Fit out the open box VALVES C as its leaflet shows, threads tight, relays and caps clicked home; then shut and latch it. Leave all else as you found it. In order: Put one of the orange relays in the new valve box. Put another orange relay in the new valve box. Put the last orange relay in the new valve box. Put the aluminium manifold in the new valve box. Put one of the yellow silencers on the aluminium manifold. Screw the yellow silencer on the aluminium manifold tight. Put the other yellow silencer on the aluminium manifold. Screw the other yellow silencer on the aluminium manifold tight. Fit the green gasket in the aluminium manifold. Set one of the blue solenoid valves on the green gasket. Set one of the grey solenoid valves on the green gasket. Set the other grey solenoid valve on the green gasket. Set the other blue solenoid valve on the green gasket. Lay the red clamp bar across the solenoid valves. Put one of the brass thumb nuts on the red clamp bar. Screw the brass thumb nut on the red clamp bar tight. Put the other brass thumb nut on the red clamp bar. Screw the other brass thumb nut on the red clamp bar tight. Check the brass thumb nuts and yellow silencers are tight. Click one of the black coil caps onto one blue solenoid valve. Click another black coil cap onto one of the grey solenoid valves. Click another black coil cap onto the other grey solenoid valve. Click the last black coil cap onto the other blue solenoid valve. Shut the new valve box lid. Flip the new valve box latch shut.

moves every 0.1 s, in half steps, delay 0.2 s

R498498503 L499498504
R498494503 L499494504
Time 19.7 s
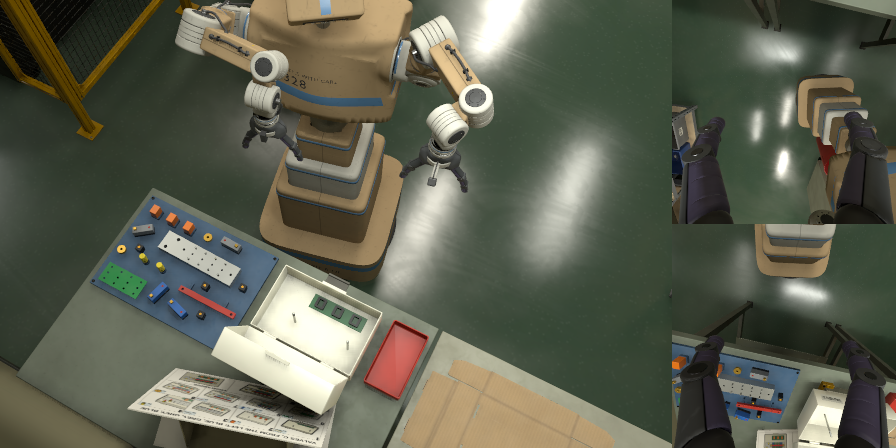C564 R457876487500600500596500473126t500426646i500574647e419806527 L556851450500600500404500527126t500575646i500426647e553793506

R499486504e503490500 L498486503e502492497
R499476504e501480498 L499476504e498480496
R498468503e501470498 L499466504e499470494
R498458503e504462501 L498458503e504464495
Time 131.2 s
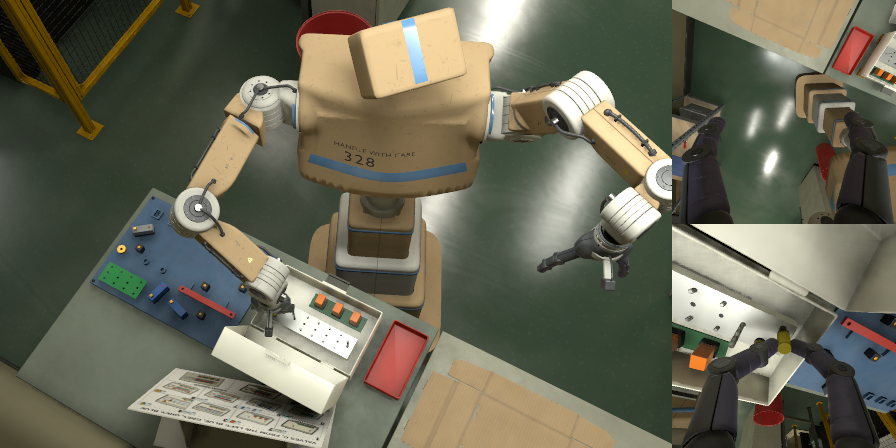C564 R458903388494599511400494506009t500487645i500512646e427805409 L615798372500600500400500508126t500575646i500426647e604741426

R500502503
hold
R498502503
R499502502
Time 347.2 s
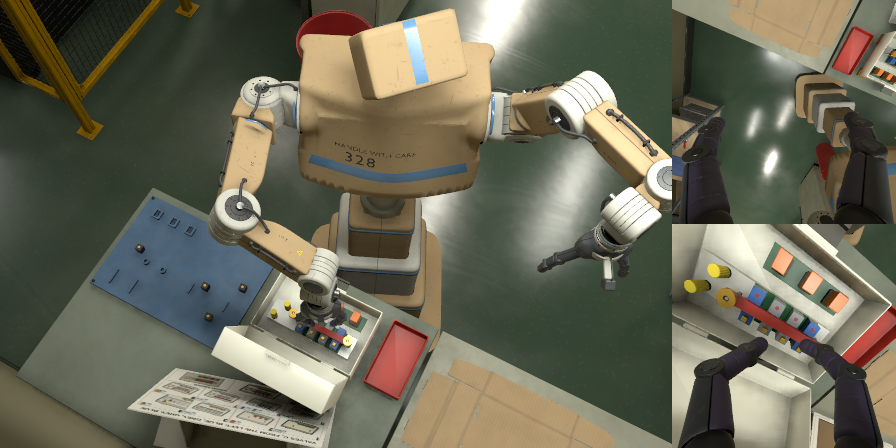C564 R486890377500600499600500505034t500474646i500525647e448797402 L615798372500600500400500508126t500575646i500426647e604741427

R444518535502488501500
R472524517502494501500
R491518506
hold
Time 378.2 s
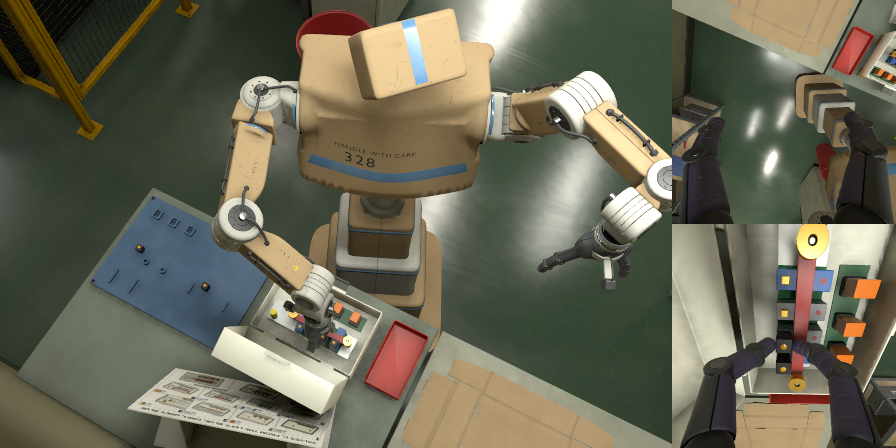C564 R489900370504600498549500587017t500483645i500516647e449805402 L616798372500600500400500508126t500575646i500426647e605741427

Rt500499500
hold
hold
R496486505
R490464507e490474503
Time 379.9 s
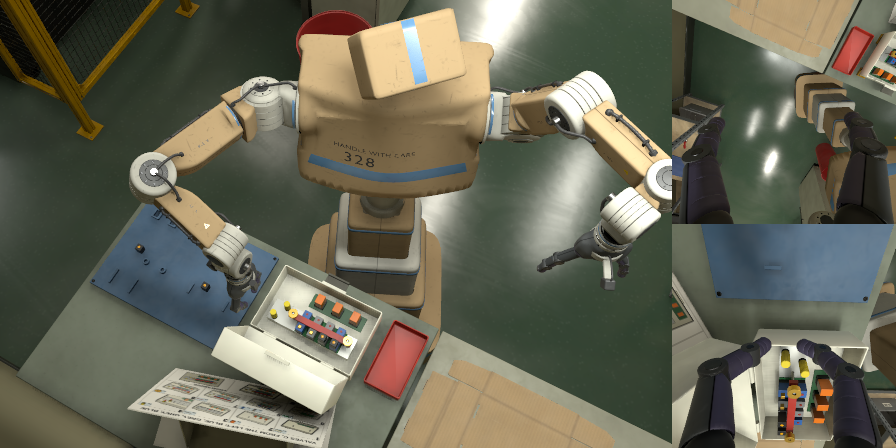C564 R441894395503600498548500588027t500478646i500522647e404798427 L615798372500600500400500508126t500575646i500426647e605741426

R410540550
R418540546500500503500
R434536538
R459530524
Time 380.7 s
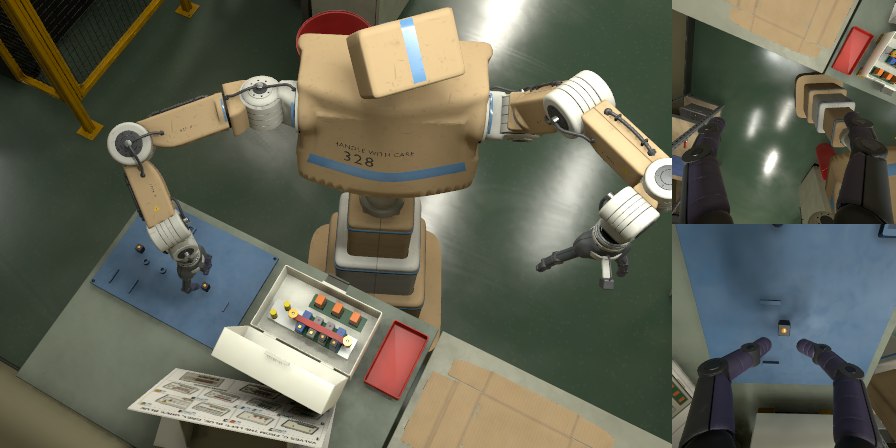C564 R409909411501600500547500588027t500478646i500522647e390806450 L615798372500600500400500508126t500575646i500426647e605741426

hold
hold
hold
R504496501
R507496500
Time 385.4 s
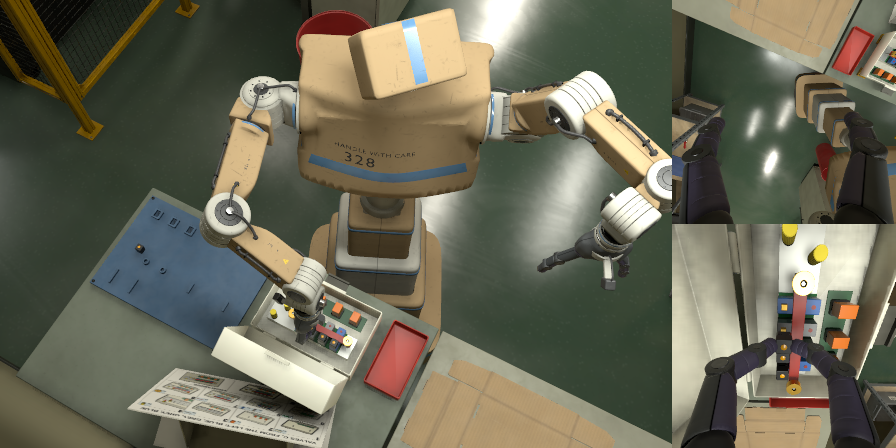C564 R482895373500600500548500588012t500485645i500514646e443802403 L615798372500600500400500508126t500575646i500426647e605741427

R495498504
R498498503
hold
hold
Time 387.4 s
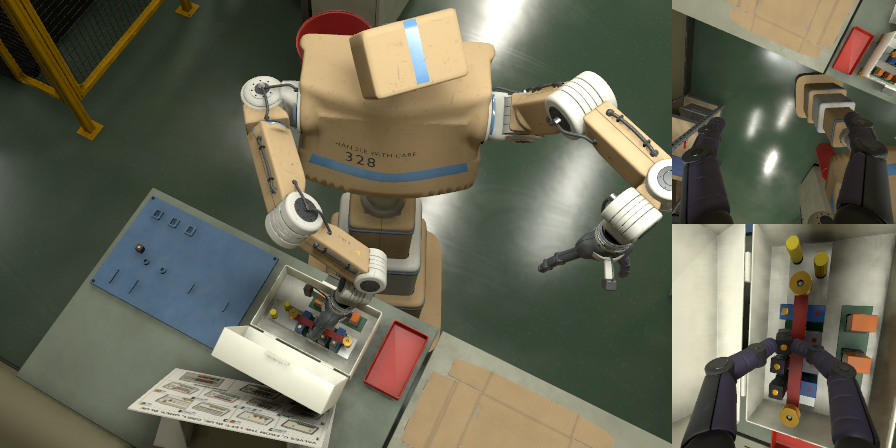C564 R484899375458590489542530586012t500485645i500514646e477803403 L616798372500600500400500508126t500575646i500426647e604741426

R485498496508500469500
R485498496509500464500
R485500496511500463500
R487502498511500463500
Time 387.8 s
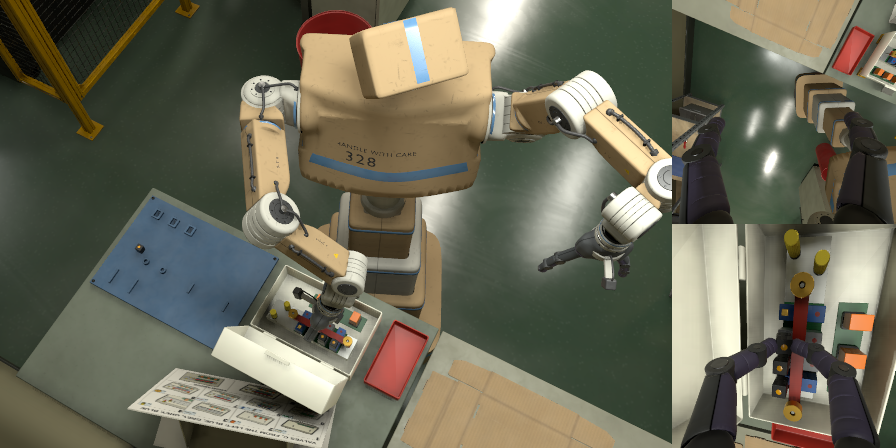C564 R483899374475596493546518587012t500486645i500514646e466801401 L616798372500600500400500508126t500575646i500426647e604741426

R490504497510500467500
R493506500506500482500
R496510502t500518492i500471486
R500508503500500497500
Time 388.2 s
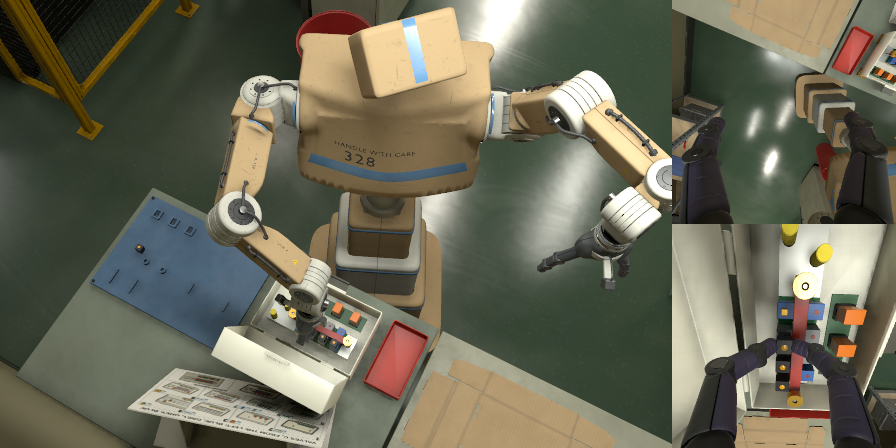C564 R482899373498600500548501588012t500486645i500514646e448800402 L615798372500600500400500508126t500575646i500426647e604741426

R500504503
hold
hold
hold
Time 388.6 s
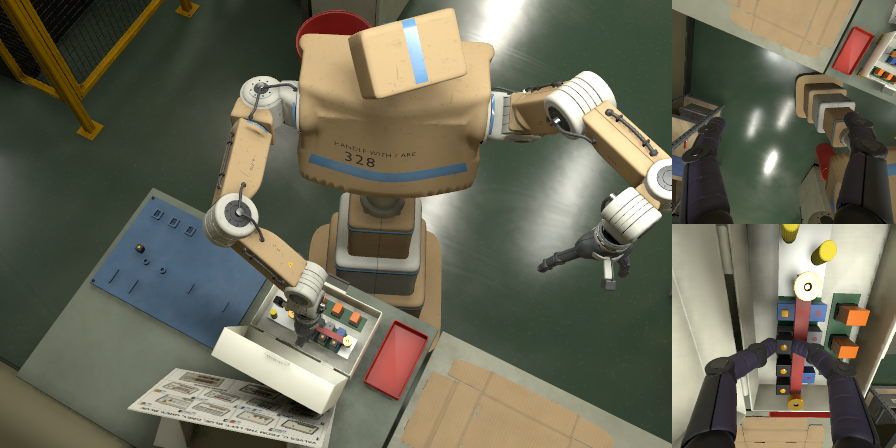C564 R482901373500600501548500587012t500486645i500514646e446801402 L616798372500600500400500508126t500575646i500426647e604741426

R499498504t500518492i500473486
R499494504
R499494502
hold
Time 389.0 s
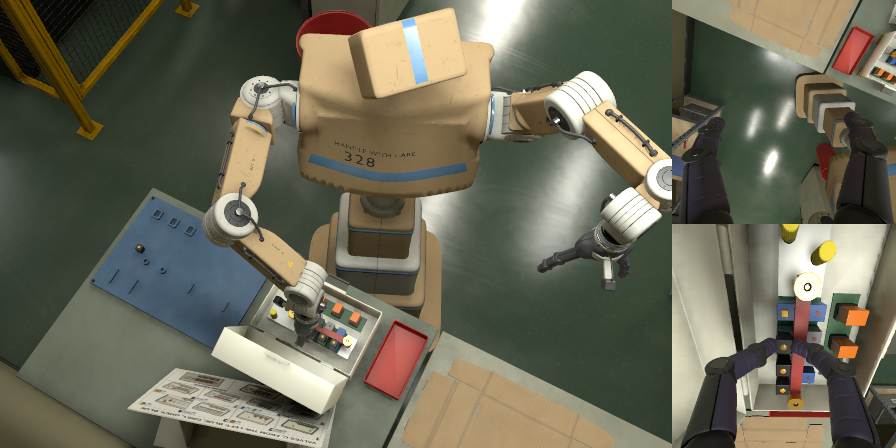C564 R482900374500600501548499588012t500485645i500514646e446801402 L615798372500600500400500508126t500575646i500426647e604741426

hold
Rt500517492i500474487
Rt500513494i500480491
Rt500504499i500493498
Rt500499500i500501500
Rt500497500i500503500
R498494503t500495500i500504500
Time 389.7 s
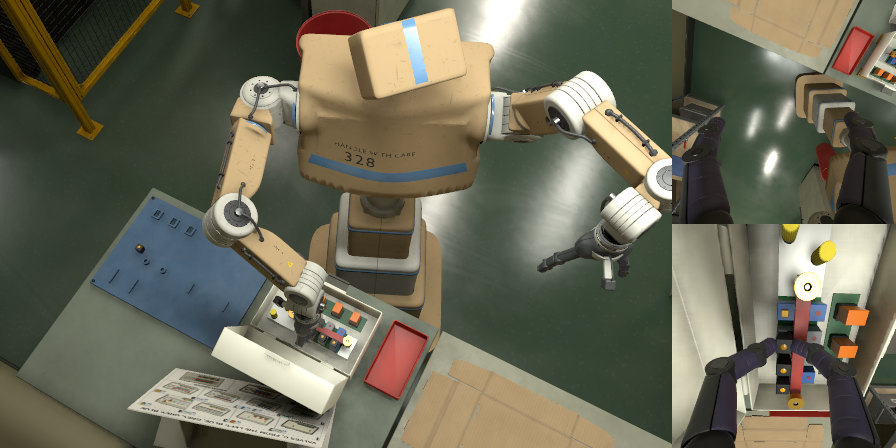C564 R482900373500600501548499588013t500485645i500514646e446801402 L615798372500600500400500508126t500575646i500426647e604741426

R491474508t500494500i500506500
R477454518t500496500
R441462535t500498500i500503500
R407480553
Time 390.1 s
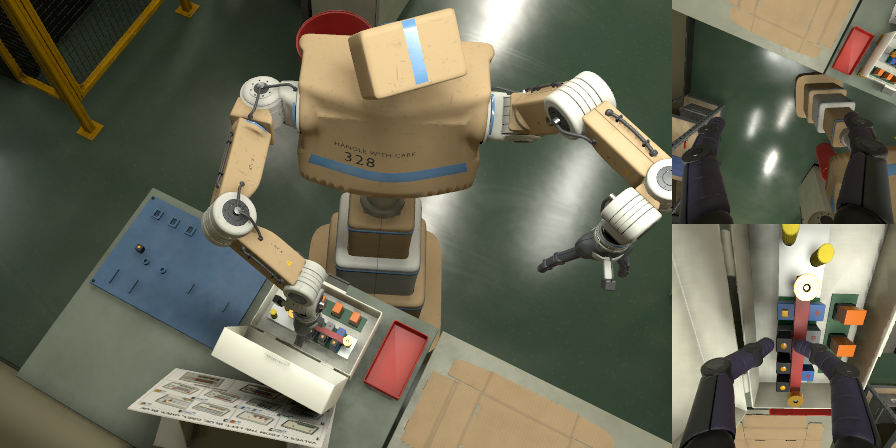C564 R481898374500600500548500588022t500480646i500519647e445799403 L616798372500600500400500508126t500575646i500426647e604741426

R393492562
R393496562
R392498564
R393500562
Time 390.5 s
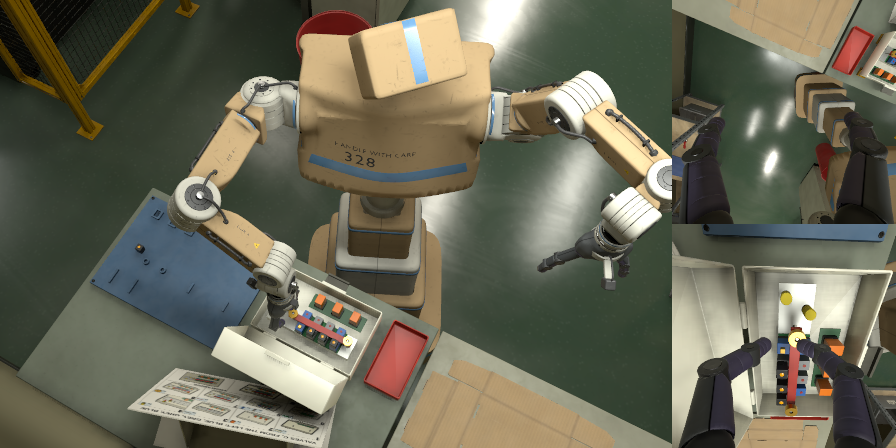C564 R464893383500600500548500588027t500478646i500521647e426795410 L615798372500600500400500508126t500575646i500426647e604741426

R394504561
R396510562502498501500
R396514562e431526591
R397514560e442528594
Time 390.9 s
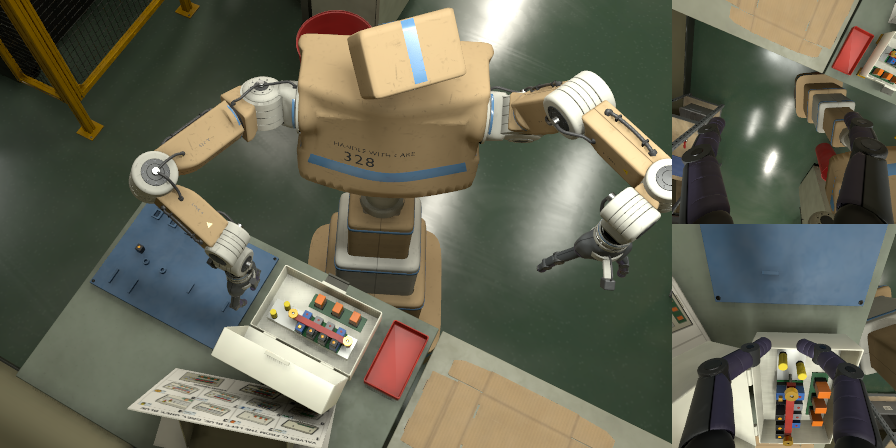C564 R441893396500600500548500588027t500478646i500521647e405795426 L615798372500600500400500508126t500575646i500426647e604741426

R394516561e452524597
R394516561e462524597
R396516562
R396516562499498502500
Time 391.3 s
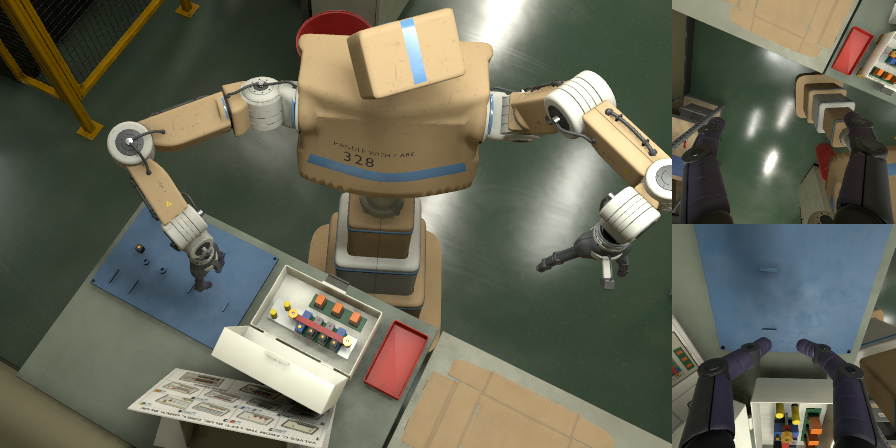C564 R417897409501600501548499588027t500478646i500521647e391801448 L615798372500600500400500508126t500575646i500426647e605741426

R397516560
R397516560
R398516559
R400516560
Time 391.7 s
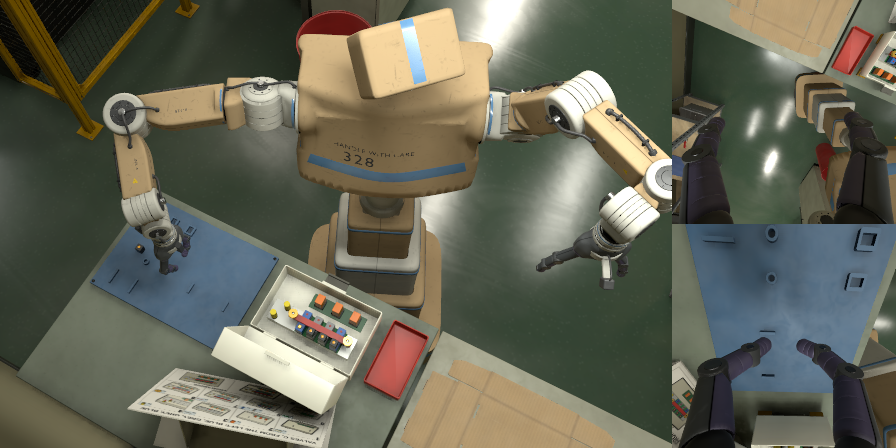C564 R394901423501600500547499588027t500478646i500521647e387806469 L615798372500600500400500508126t500575646i500426647e605741426

R402516557
R414516551
R442518534
R470518517
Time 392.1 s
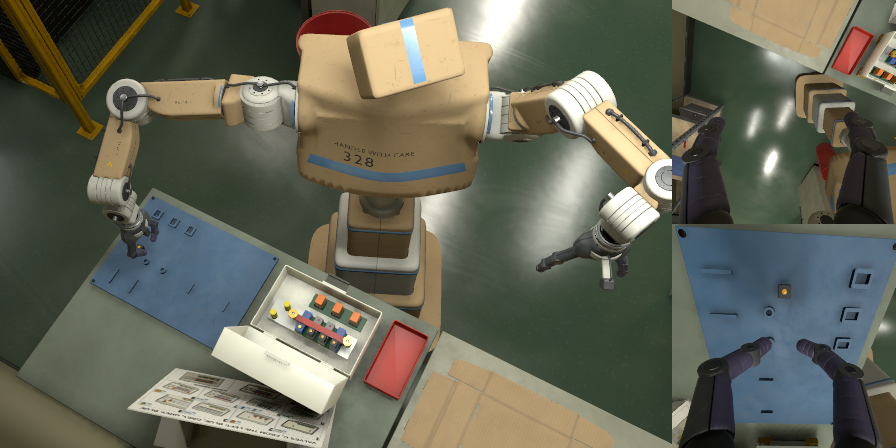C564 R371906435501600500547499588027t500478646i500521647e387808479 L615798372500600500400500508126t500575646i500426647e605741426

R488510506
hold
hold
hold
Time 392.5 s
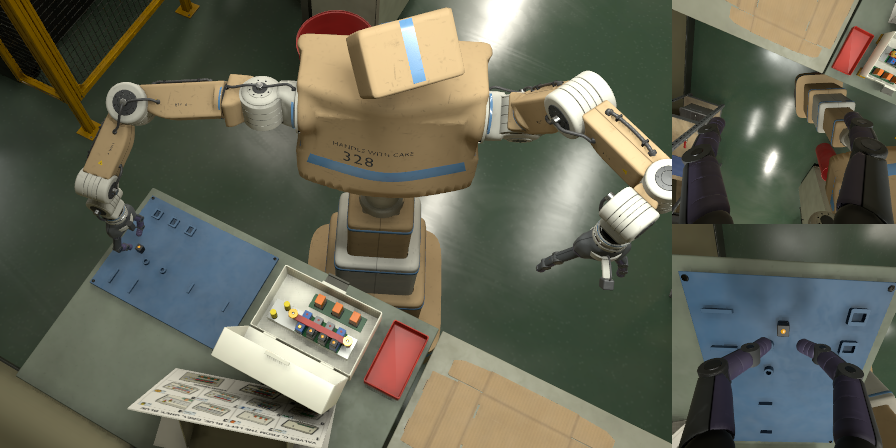C564 R362910440501600500547499588027t500478646i500521647e387809478 L615798372500600500400500508126t500575646i500426647e606742426

hold
R504498501
R507496500
R507496500
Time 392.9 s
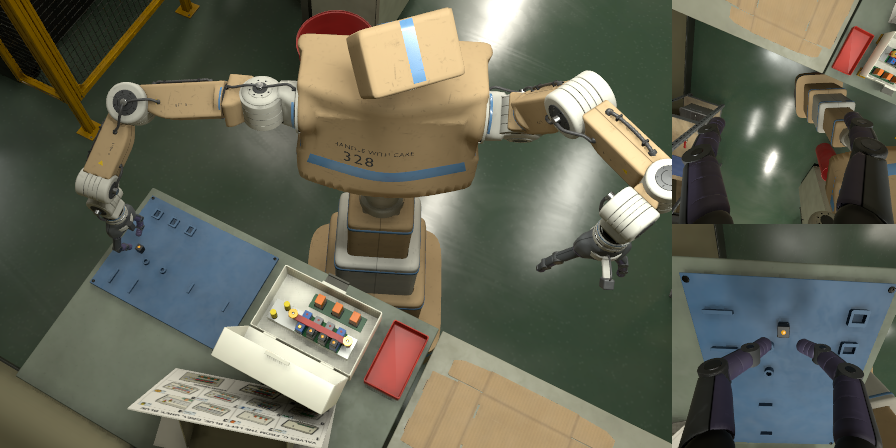C564 R362910440500600500547500588027t500478646i500521647e387809478 L615798372500600500400500508126t500575646i500426647e605741426

hold
hold
R502512501500498500500
R500530500500496500500
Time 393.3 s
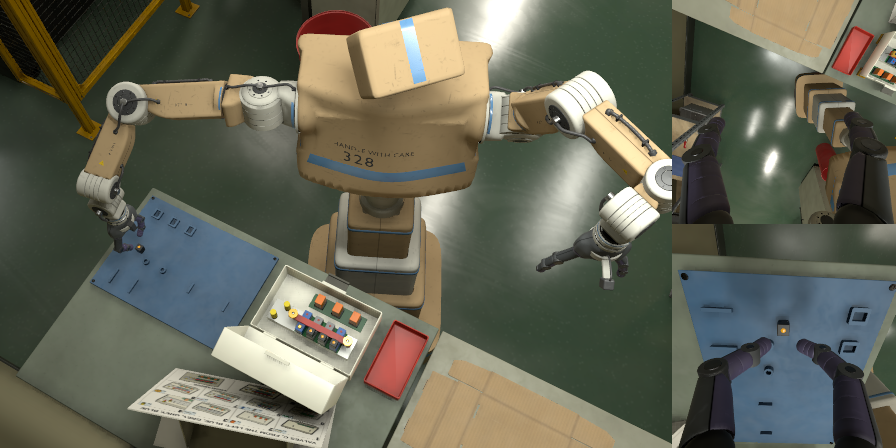C564 R363910440500600500547500588027t500478646i500521647e387809478 L615798372500600500400500508126t500575646i500426647e605741426

R499534502
R502532501t500504500i500495500
R503526502497500500500
R503520502i500495500
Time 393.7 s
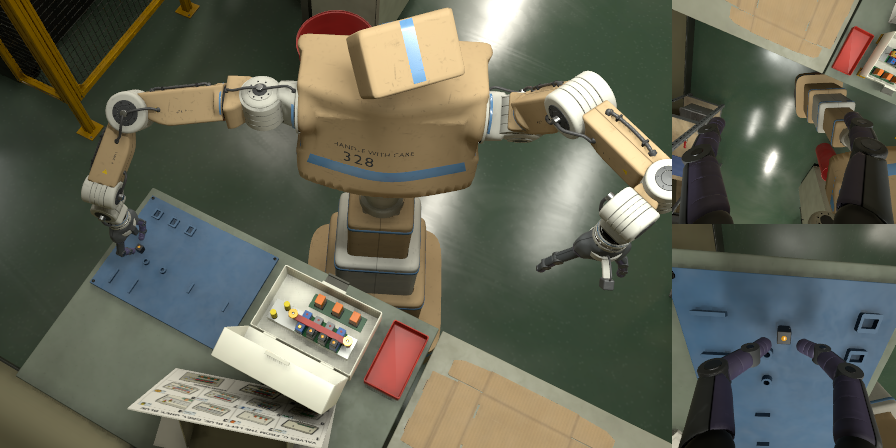C564 R362917440500600501545499589027t500478646i500521647e387809473 L615798372500600500400500508126t500575646i500426647e605741426

R503510502t500504501i500495500
Rt500504501i500496500
Rt500504500
Rt500507497i500488495
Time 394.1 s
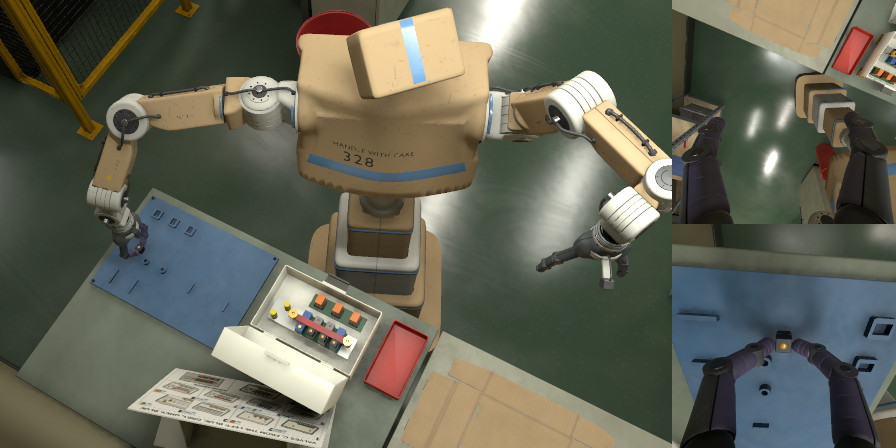C564 R363921440500600500545500589017t500483646i500516647e387810470 L615798372500600500400500508126t500575646i500426647e605741426

Rt500514493i500477489
Rt500514493i500476488
Rt500514494i500478490
Rt500514494i500477490
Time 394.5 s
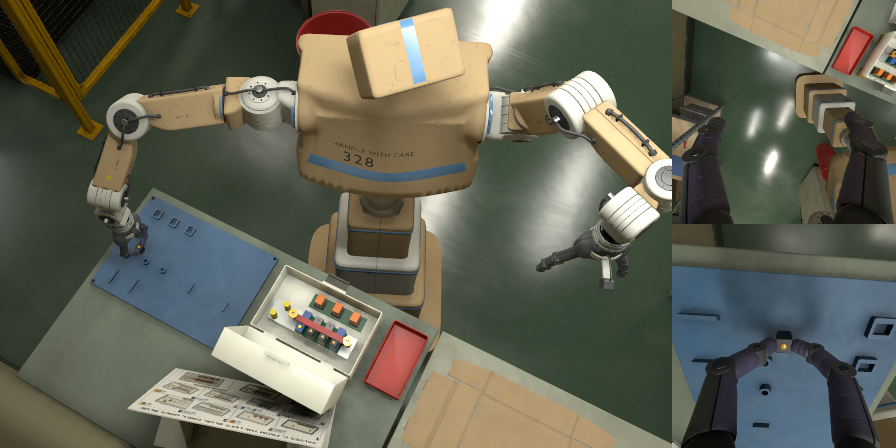C564 R363921440500600500545500589013t500485646i500514646e387810471 L615798372500600500400500508126t500575646i500426647e605741426

R504494501t500515493i500476489
R511474496
R524452488
R555448474
R585452457t500514494i500477490
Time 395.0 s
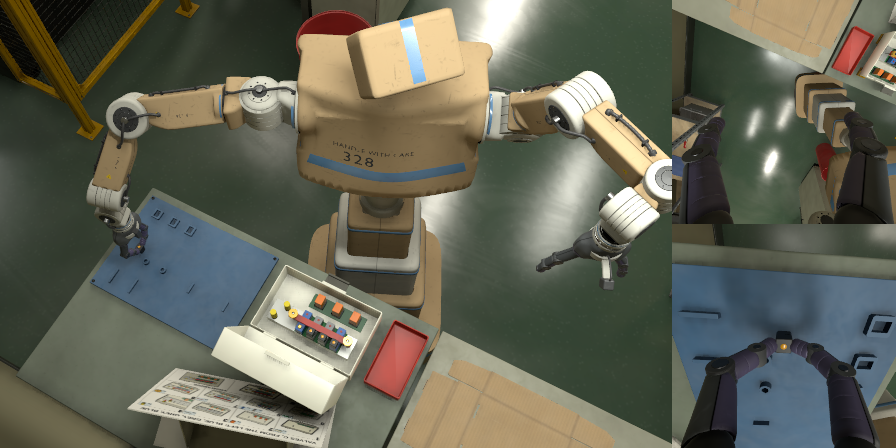C564 R364919439500600500545500589012t500485645i500514646e387810472 L615798372500600500400500508126t500575646i500426647e605741426

R600456447
R602462444
R605464444501502498500
R605462444t500513494i500479490
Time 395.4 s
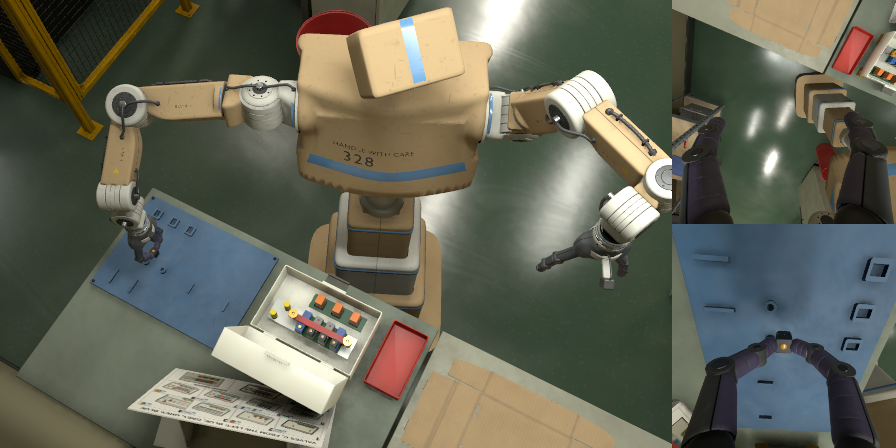C564 R379909430499600499545501589012t500485645i500514646e386808475 L615798372500600500400500508126t500575646i500426647e606742426

R603462447
R601464449t500513495i500480491
R603464447
R604462445
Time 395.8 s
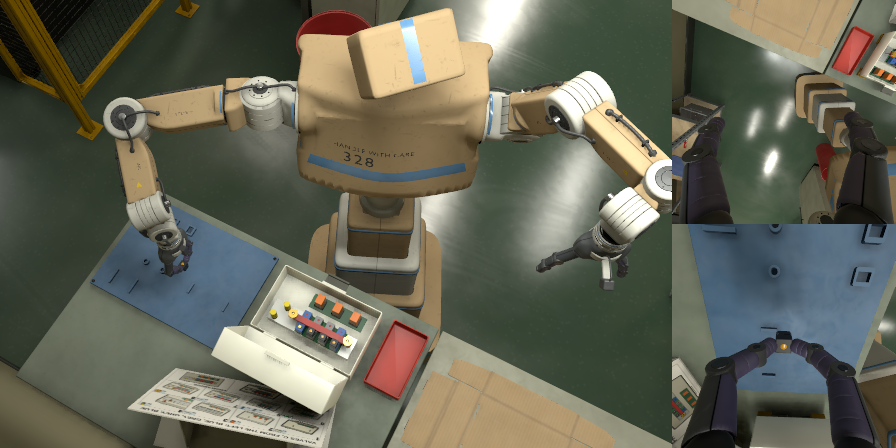C564 R401901418499600499546501589012t500485645i500514646e387806463 L615798372500600500400500508126t500575646i500426647e605741426

R604462445
R603464447e550472400
R604468445e560468400
R604472445t500512495i500481492e569472405
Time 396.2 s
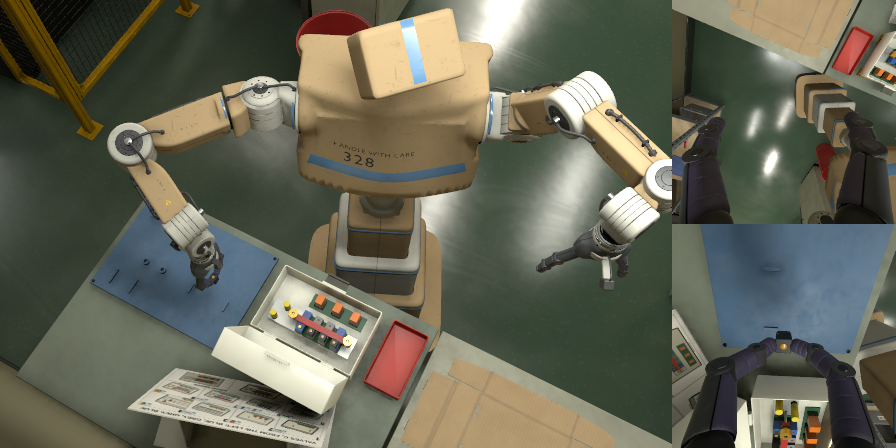C564 R423894406500600499546501589012t500485646i500514646e393803444 L615798372500600500400500508126t500575646i500426647e605741426

R607478445500502497500e583466410
R605486444498502499500e587470418
R602494444i500482492e590490427
R605498444e598500433
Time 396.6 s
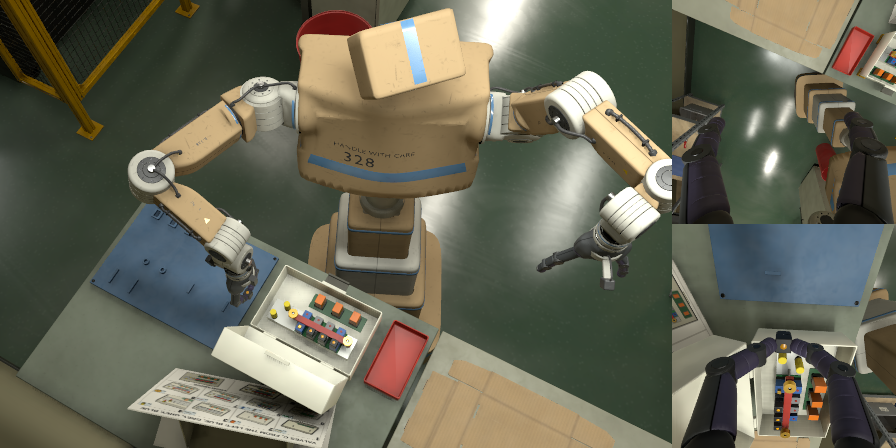C564 R446888393500600500547500589013t500485646i500514646e408796423 L615798372500600500400500508126t500575646i500426647e605741427

R596506449
R585514457
R548526476
R515532494
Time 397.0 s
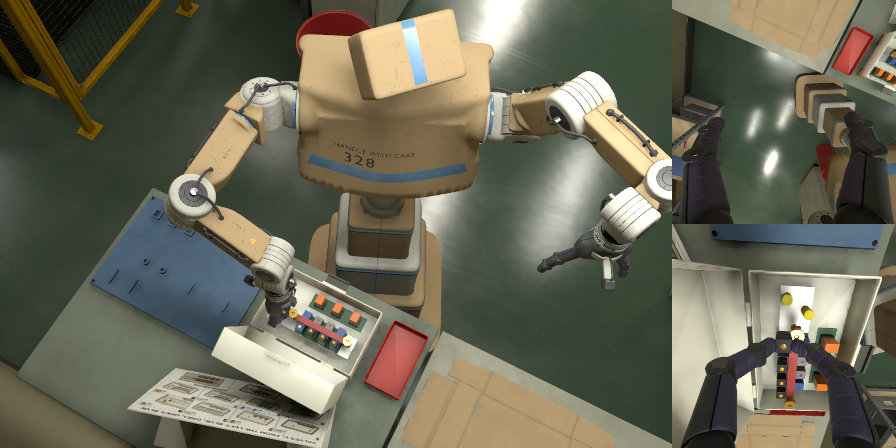C564 R469889380500600500547500588013t500485646i500514646e429795408 L615798372500600500400500508126t500575646i500426647e605741427

R499522502
hold
hold
hold
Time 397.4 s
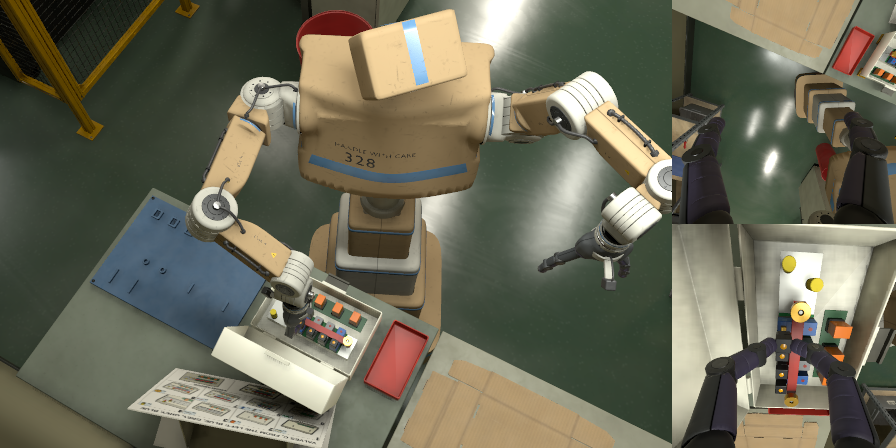C564 R476895377500600500547500588013t500485646i500514646e437800405 L616798372500600500400500508126t500575646i500426647e605741427

hold
hold
R496498505
R494498505
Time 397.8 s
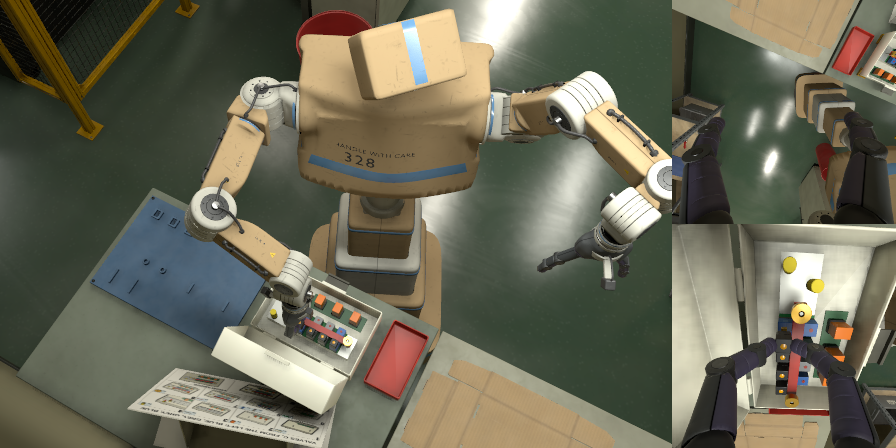C564 R475895377500600499547501588013t500485646i500514646e436800405 L615798372500600500400500508126t500575646i500426647e605741427

hold
hold
hold
R502498504499502504500
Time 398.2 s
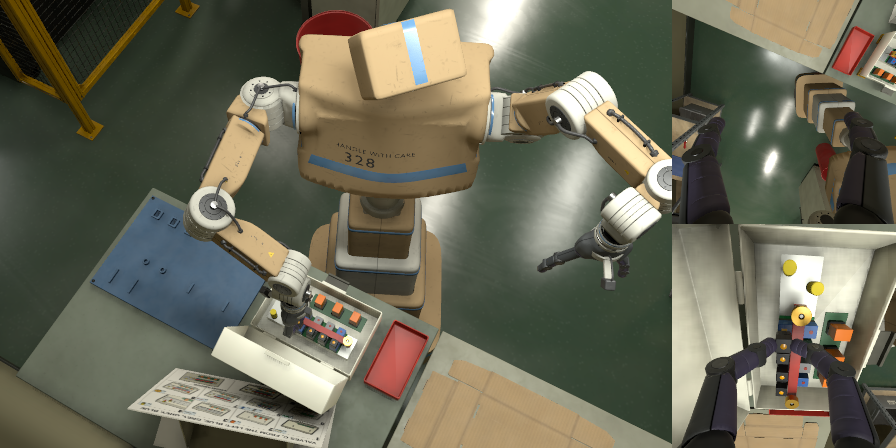C564 R475895377500600499547501588013t500485646i500514646e436800405 L615798372500600500400500508126t500575646i500426647e605741427

R505502504496502512500
R508504503493502520500
R511504506493502522500
R510506507493502522500e570492487
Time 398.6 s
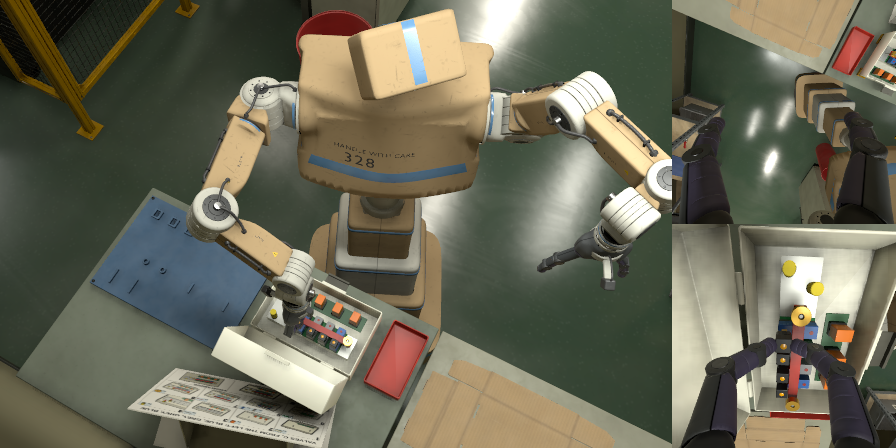C564 R475895377496600498547504588013t500485646i500514646e438800404 L615798372500600500400500508126t500575646i500426647e605741427

R508506506493500522500e573490490
R508504506493500522500e570498493
R508506506493500522500e575498497
R506508505493500522500e573504500
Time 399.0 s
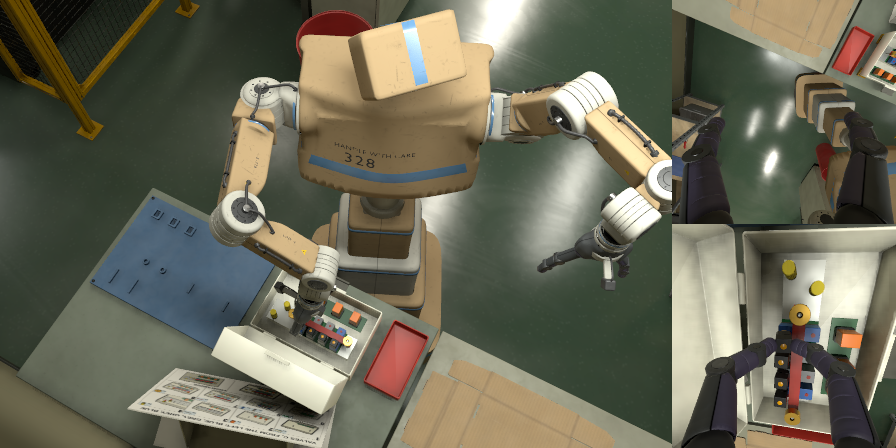C564 R477897378479598493547516587013t500485646i500514646e452798402 L616798372500600500400500508126t500575646i500426647e605741427

R505506504494500525500e573516503
R502504507494500521500
R497502508
R492500507
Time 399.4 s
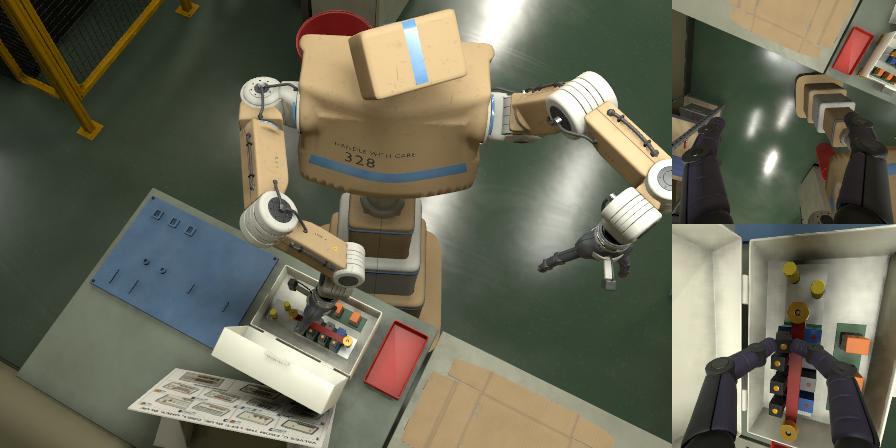C564 R478899378462592489543528586013t500485646i500514646e468800402 L616798372500600500400500508126t500575646i500426647e605741427

R490500503
R489500502503500492500
R487498498507500478500
R486498495510500467500i500481491
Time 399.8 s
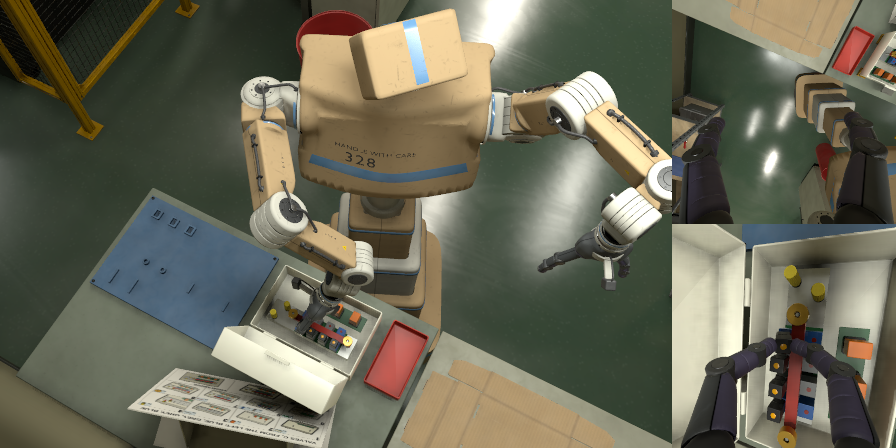C564 R478899378458590487542531585012t500485646i500514646e470801402 L616798372500600500400500508126t500575646i500426647e605741427

R485498496511500463500
R487496498511500463500
R488496499511500463500t500513495i500480491
R493498500508500469500t500514494i500479490
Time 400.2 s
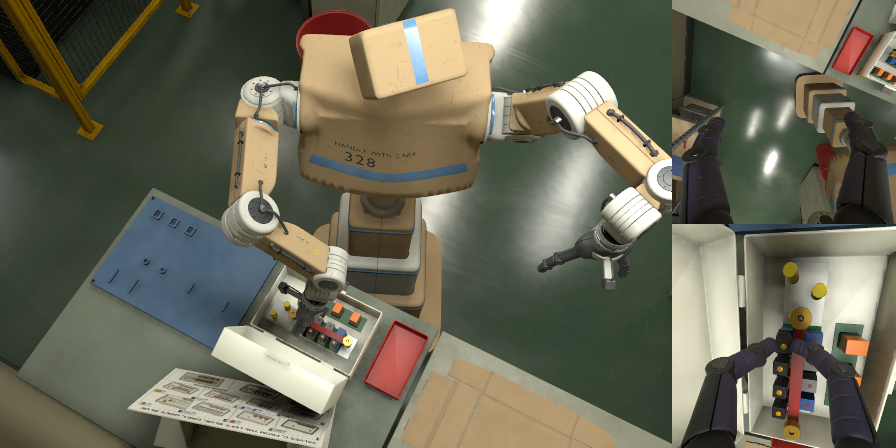C564 R476899378478597494547516587012t500485646i500514646e454798401 L615798372500600500400500508126t500575646i500426647e605741426

R496500499503500482500
R499504502500500493500
R500504503
R500504503
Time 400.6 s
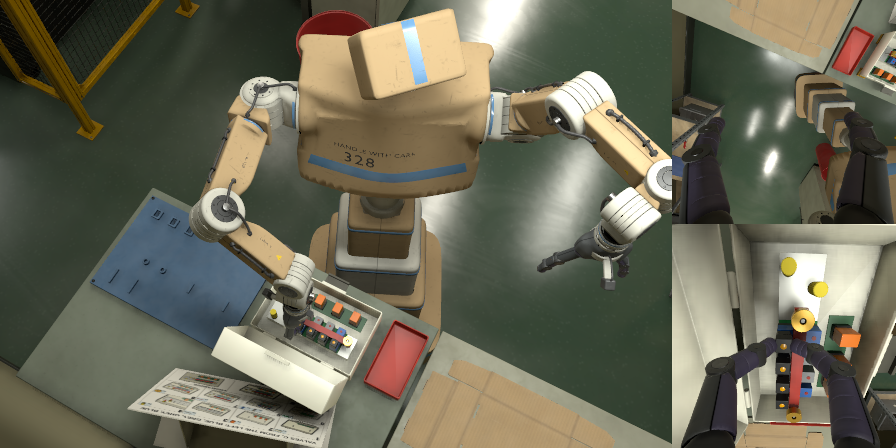C564 R475900377498600500548501588012t500485646i500514646e440799404 L615798372500600500400500508126t500575646i500426647e605741427

hold
Ri500478490
Rt500515494
hold
R500500503
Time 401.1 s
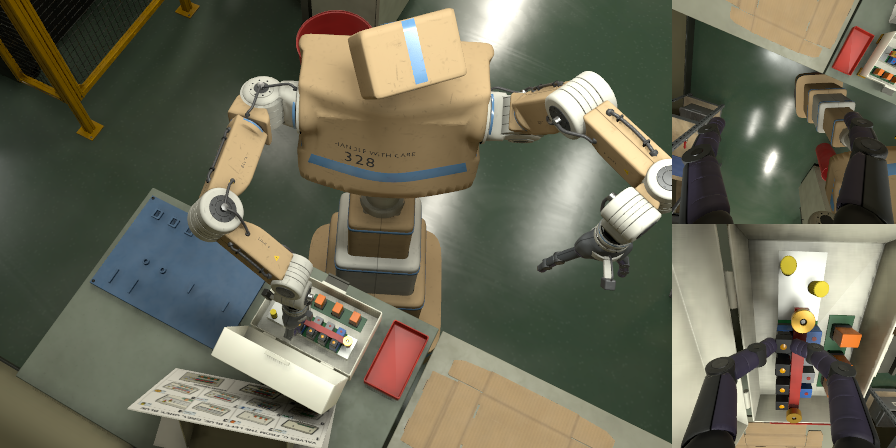C564 R475900377499600500549501587012t500485646i500513646e439799404 L615798372500600500400500508126t500575646i500426647e605741426

R500494503
R500492503
hold
Rt500514494i500479491
hold
Rt500513494i500480491
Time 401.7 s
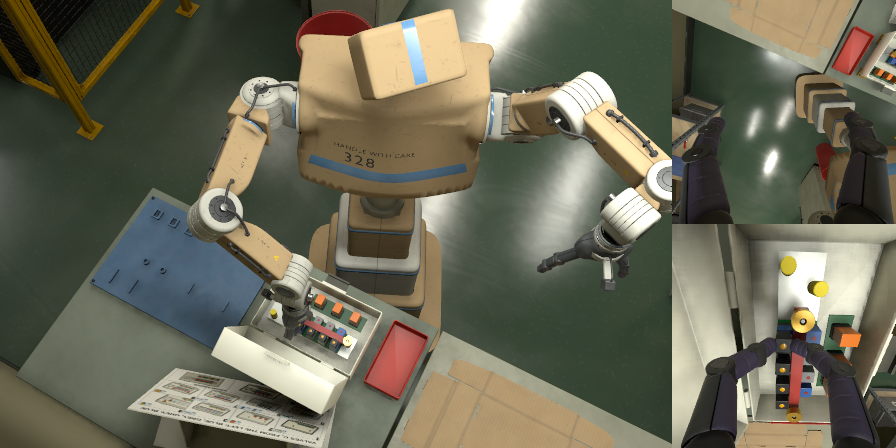C564 R475900377499600500548501587012t500485646i500514646e439799404 L615798372500600500400500508126t500575646i500426647e605741427

Rt500507497i500489495
R499496502t500501500i500499500
Rt500498500i500502500
R500498503t500496500i500504500
R500484503t500494499i500506499
R499454502t500494500i500506500
R500430503500514500500t500491500i500510500
R505422504501546498500t500481500i500520500
